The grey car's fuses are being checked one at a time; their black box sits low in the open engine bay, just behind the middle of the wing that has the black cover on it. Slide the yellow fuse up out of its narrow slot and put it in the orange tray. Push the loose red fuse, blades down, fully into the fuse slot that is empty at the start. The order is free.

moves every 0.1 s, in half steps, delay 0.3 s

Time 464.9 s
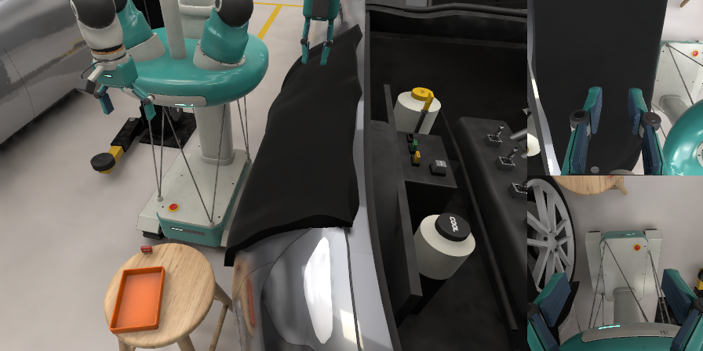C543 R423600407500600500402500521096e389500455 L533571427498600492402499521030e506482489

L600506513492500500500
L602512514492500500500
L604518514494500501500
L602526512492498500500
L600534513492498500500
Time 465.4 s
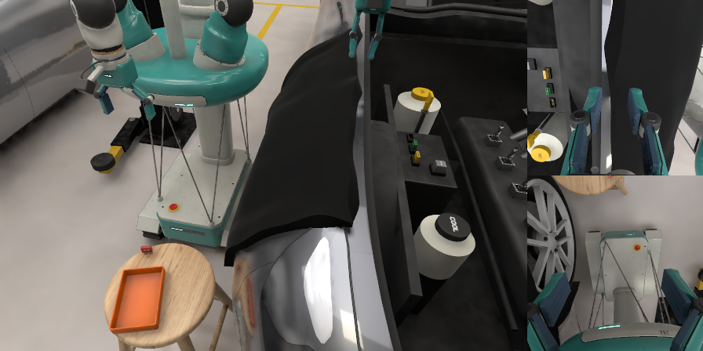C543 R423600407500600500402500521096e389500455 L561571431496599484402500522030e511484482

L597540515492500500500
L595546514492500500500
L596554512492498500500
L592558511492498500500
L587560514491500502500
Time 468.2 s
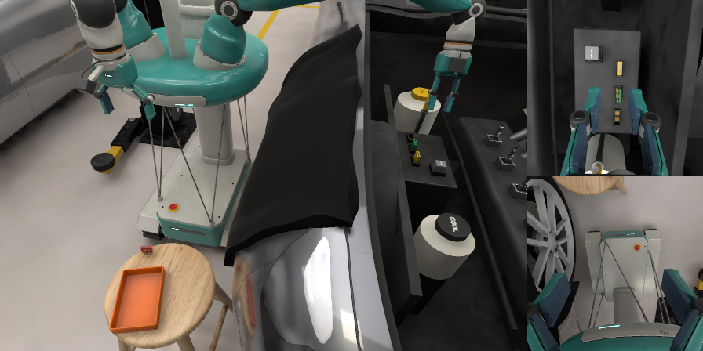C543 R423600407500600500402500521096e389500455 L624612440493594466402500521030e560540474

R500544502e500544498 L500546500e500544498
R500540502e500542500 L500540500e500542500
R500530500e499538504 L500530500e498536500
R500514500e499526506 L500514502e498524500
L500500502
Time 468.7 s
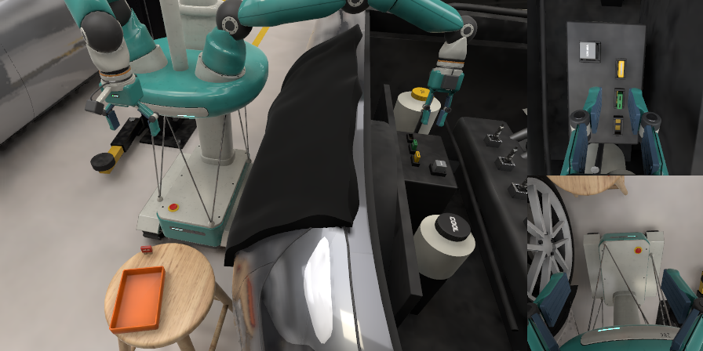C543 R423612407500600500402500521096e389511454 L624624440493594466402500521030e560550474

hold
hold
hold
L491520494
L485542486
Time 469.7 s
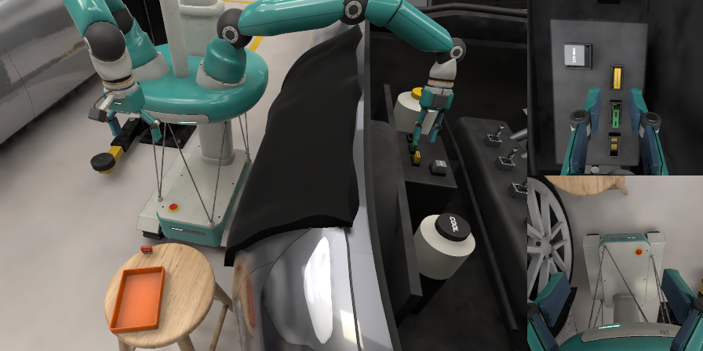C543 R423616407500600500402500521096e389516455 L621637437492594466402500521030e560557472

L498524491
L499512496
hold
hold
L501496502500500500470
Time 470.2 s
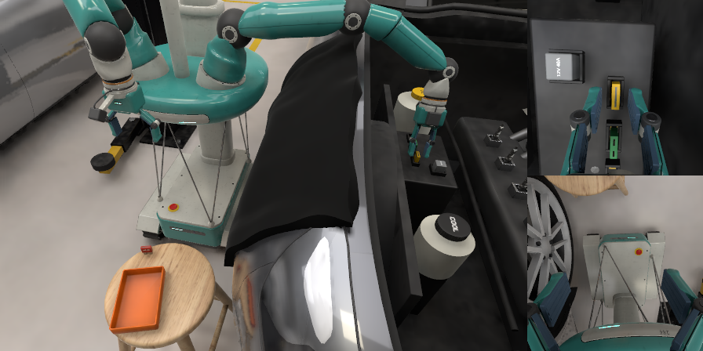C543 R423616407500600500402500521096e389516455 L620648433492594466402500521030e560563470

hold
hold
L500496500
hold
hold
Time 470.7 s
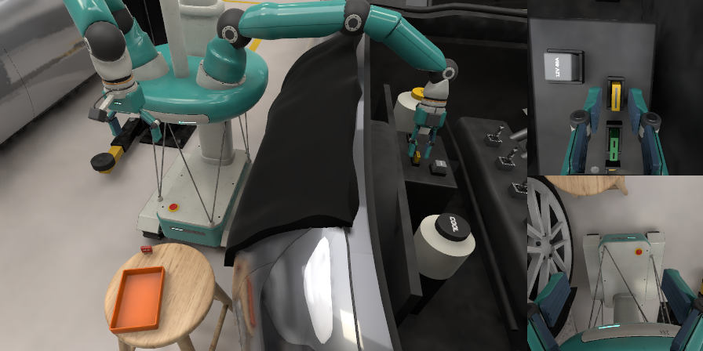C543 R423616407500600500402500521096e389516455 L620648433492594466402500521028e561564470

hold
hold
hold
hold
L500486502
L500472502
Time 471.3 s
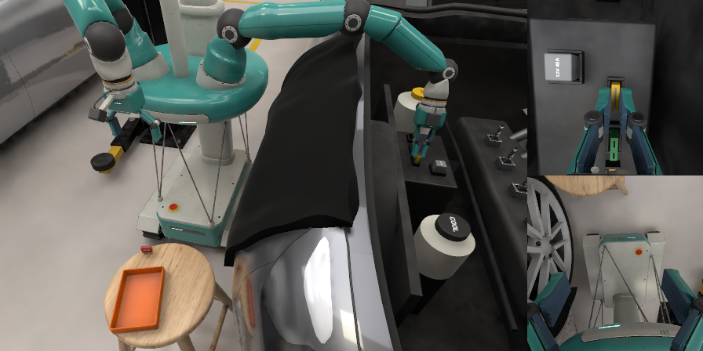C543 R423616407500600500402500521096e389516455 L620648433492594466402500521008e561564470

L500460502
L500454502
L500444502
L498442501
L498462501
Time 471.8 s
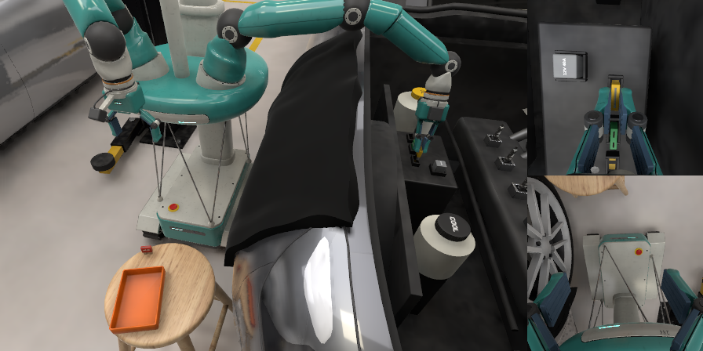C543 R423616407500600500402500521096e389516455 L620642434493594466402500521008e560560470

hold
hold
hold
L500496500
R491496502 L491478496
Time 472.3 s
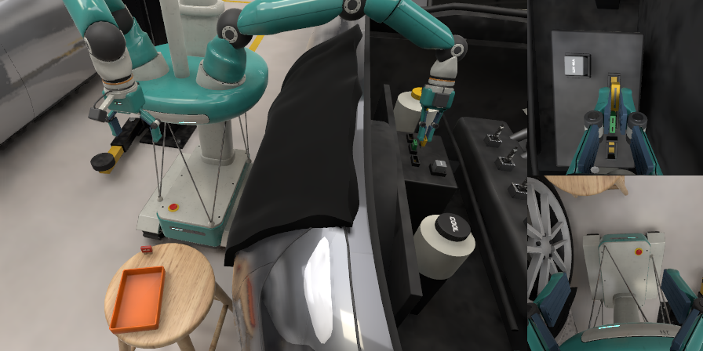C543 R423616407500600500402500521096e389516455 L619633434492594466402500521008e558554471

R472496506 L474446490
R451496509 L459420484
R438496512 L449410482
R439496514 L447408479
R443496515 L448408476
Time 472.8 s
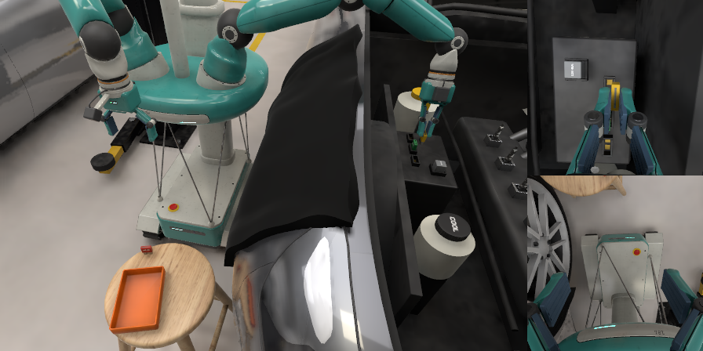C543 R419616407500600500402500521096e387515456 L616626432493594466402500521008e556548470

R452496513 L444408475
R461496509 L440412474500502500500
R474496506 L436414475500504500500
R489496504 L433418472501504502500
L427422469
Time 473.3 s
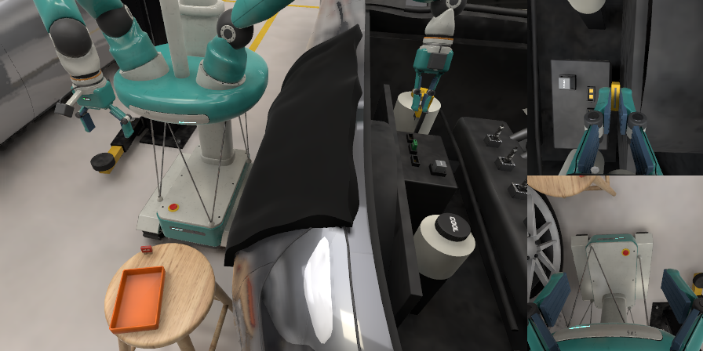C543 R403615411500600500402500521096e376512460 L601601425493594466402501521008e543526470

L420426465500502502500
L416430464500504502500
L414438463
L415448461500502502500
L411456461
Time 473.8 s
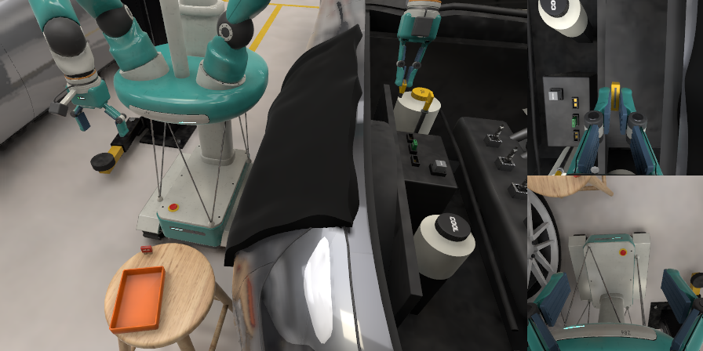C543 R401615411500600500402500521096e374512461 L580580416492594467403500524008e527510473

L407466460500504500500
L403478459
L401490456
L401502456500502502500
L403512459498504501500
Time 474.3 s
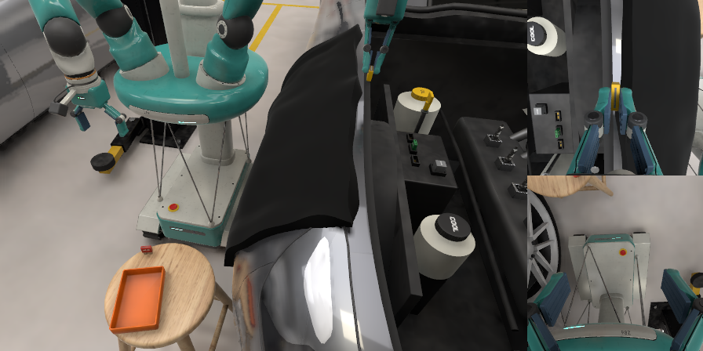C543 R401615411500600500402500521096e374512461 L555568405492594468404501526008e514502477

L402520461
L402528461500502502500
L405536459
L411542459500502502500
L415550461500504502500
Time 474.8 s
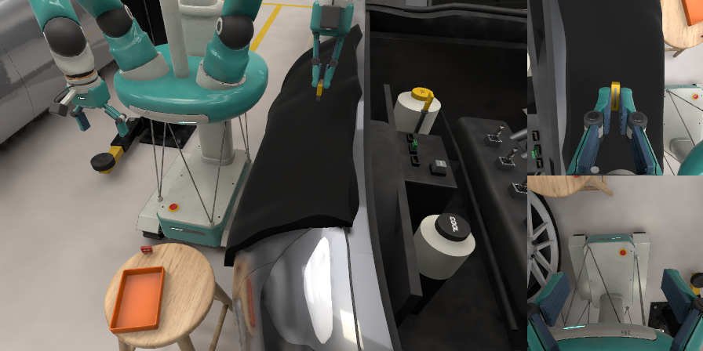C543 R401615411500600500402500521096e374512461 L527572393491594467404501528008e510500479

L416554464
L416558466498502500500
L415560468498502500500
L417560468500502502500
L423562470500504502500
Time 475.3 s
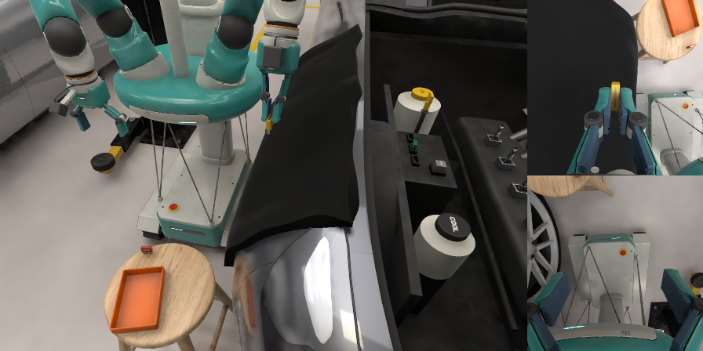C543 R401615411500600500402500521096e374512461 L503585382490594468405500530008e510502469

L425566470
L427570471
L429570469498502500500
L429570469
L428572467500502502500
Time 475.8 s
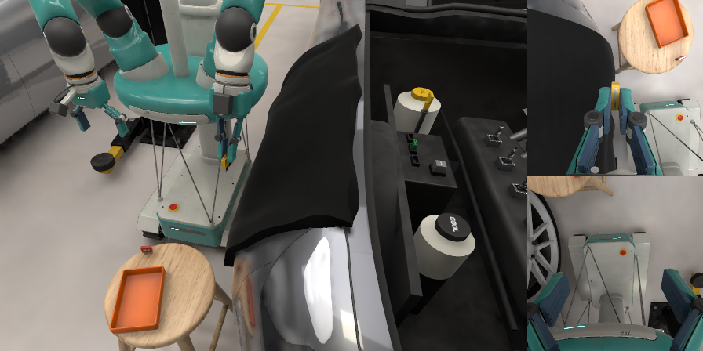C543 R401615411500600500402500521096e374512461 L480604373489594468405500532008e504508451

L428574467500502502500
L431574469500502500500
L435576470498502500500
L439578471498502500500
L437580471
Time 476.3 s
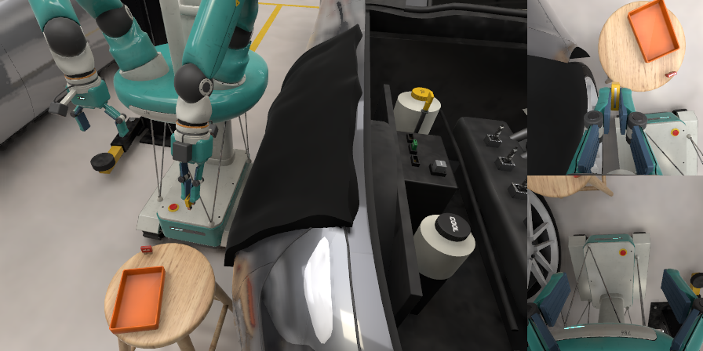C543 R401615411500600500402500521096e374512461 L460625364488594469406500534008e493520432

L436580468500502502500
L437580469
L441578470
L447572473498500500500
L452562478
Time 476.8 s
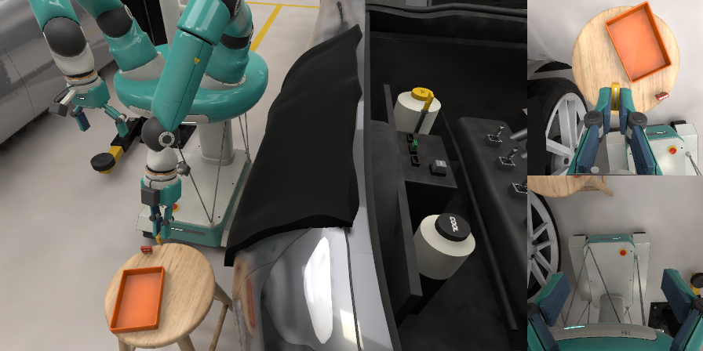C543 R401615411500600500402500521096e374512461 L442647356487594469407499536008e479538416

L459552482
L469542484
L480528489
hold
L500498500
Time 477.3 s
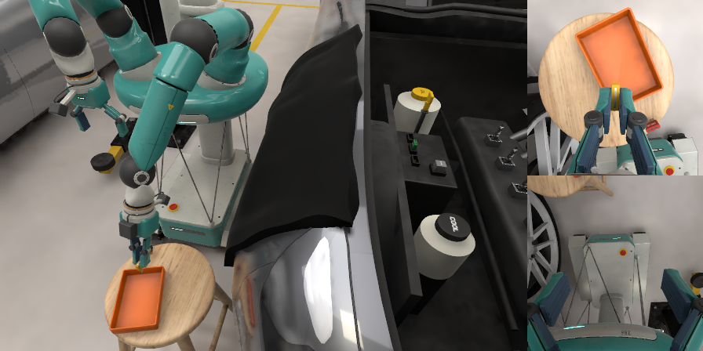C543 R401615411500600500402500521096e374512461 L428666350488594469407500536008e466559410

hold
hold
hold
hold
R500492502
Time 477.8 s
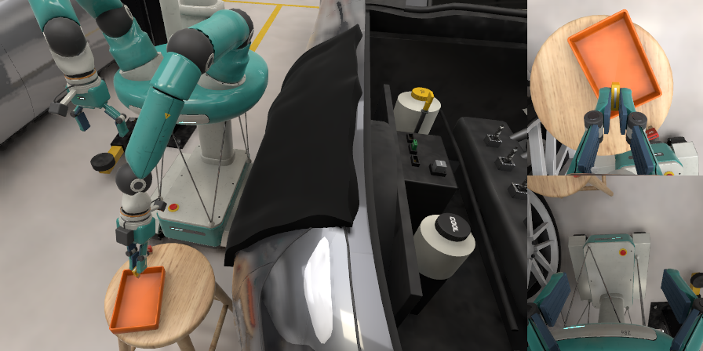C543 R401615411500600500402500521096e374512461 L426669349487594468407500536008e463564409

hold
hold
hold
L494518490
L490542481
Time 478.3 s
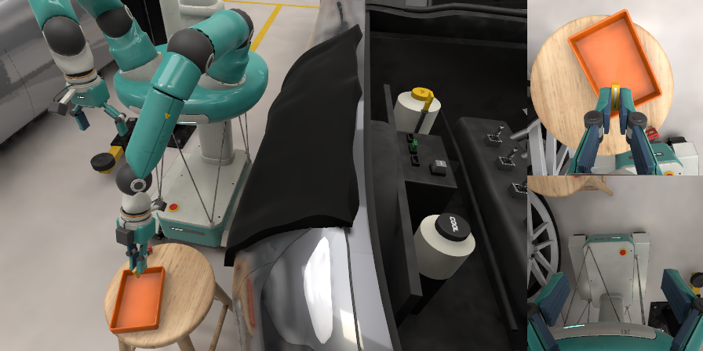C543 R401615411500600500402500521096e374512461 L426669349488594468407500536008e464564409

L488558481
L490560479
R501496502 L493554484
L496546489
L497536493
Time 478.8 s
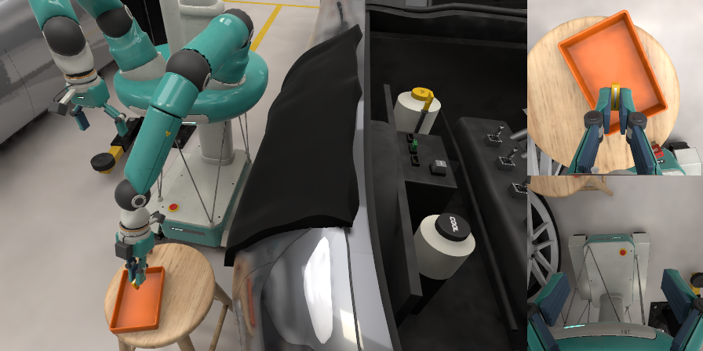C543 R401615411500600500402500521096e374512461 L424679345488594469407500536008e461574409

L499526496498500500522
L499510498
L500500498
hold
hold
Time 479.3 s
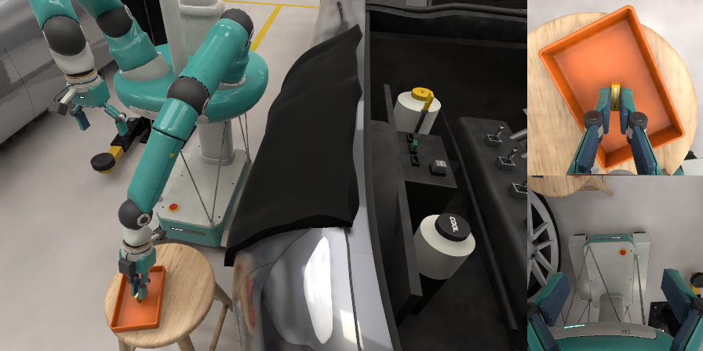C543 R401615411500600500402500521096e374512461 L423690343488594468407500536012e458590410

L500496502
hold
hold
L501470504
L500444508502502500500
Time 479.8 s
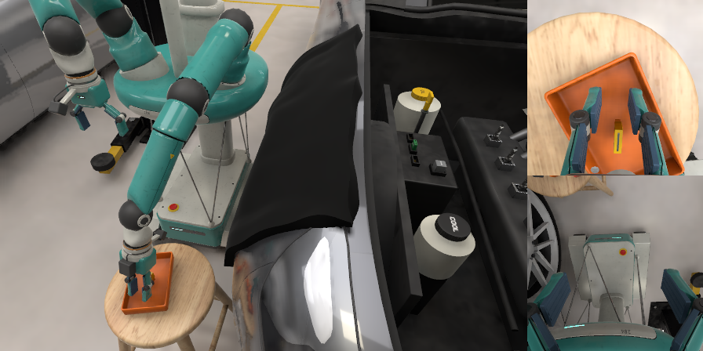C543 R401615411500600500402500521096e374512461 L423691343488594468407500536030e458591410

L502440511504516499500
L500452516509528496500
L499462522510534494500
L499468531510536494500
L499476539510534494500
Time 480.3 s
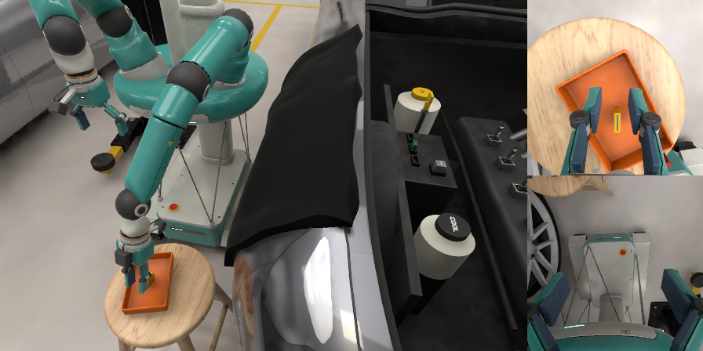C543 R401615412500600500402500521096e374512461 L423681344486595471410500543030e460581409

L498484543510534492500
L498494545510534492500
L498500545508534492500
L498504545506534491500
L498504545506536491500
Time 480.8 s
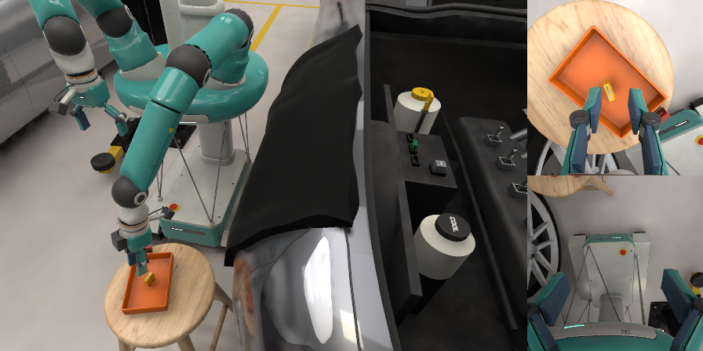C543 R401615411500600500402500521096e374512461 L422675354485598485429500571030e461572409

L498504545507536489500
L498502545507534489500
L498502545505534489500
L498504543505534489500
L498504543504532491500
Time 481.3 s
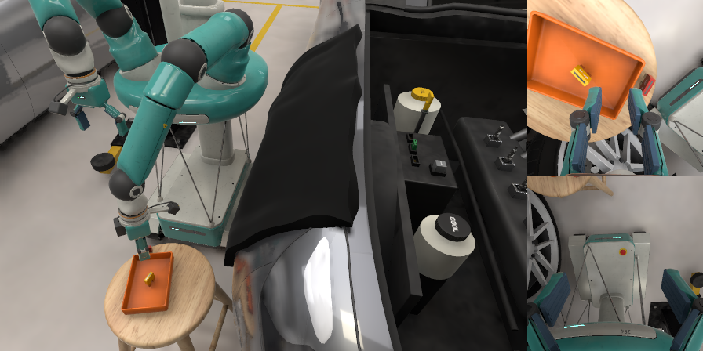C543 R401615411500600500402500521096e374512461 L422677366491599495457500590030e459569409

L499504541502530490500
L498500524499518494500
L500496508500506498500
hold
hold
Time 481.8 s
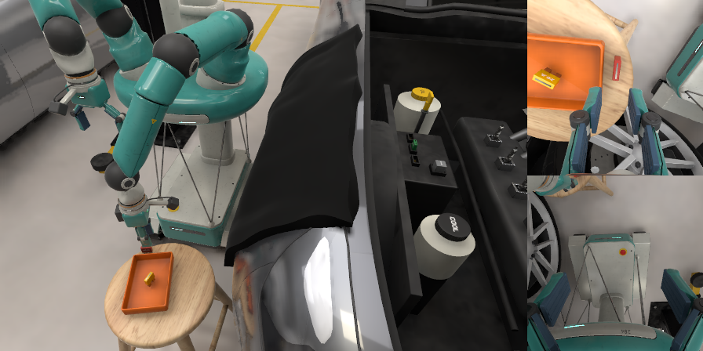C543 R401615412500600500402500521096e374512461 L421679377500600500486500599030e455566411

L490516498500502500500
L481536495500506500500
L482544498500506500500
L488540497
L494534499
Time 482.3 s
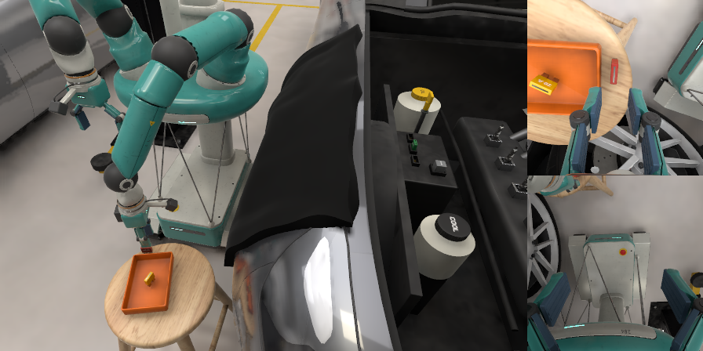C543 R401615412500600500402500521096e374512461 L420682377500600500488500599030e454568411

L498526500
L499520504500502500469
hold
L502516511
hold
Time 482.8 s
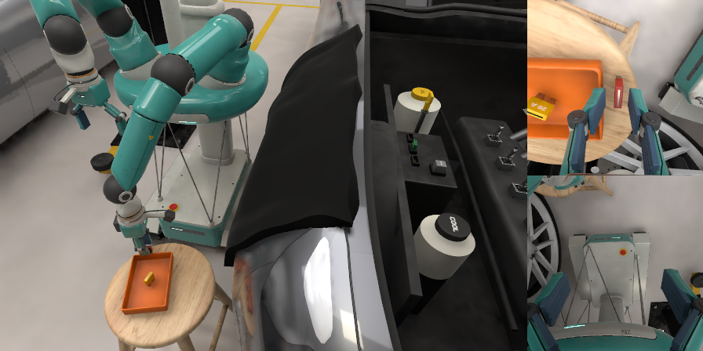C543 R401615412500600500402500521096e374512461 L417689375500600498490502599030e451578412

hold
hold
hold
hold
L502492509
L503472507
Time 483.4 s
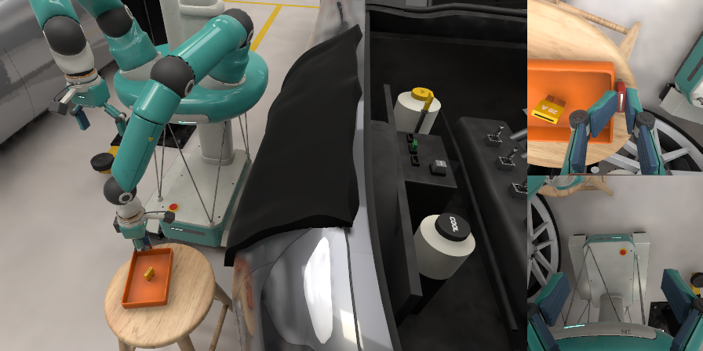C543 R401615412500600500402500521096e374512461 L417690376500600499491501600021e451579412

L502448500
L500438502
L500454500
hold
hold
